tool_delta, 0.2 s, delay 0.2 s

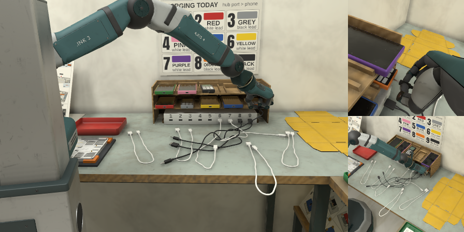R 306 292 1031, 4 89 45, 100 0 -9, 0, tips 18 36 106, 19 55 108, 7 45 63. Base. Camera 1178, -1 29 96, 100 3 0

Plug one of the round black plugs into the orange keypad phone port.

R506499503501500499500t503520487i504481486m500500500 B500500500
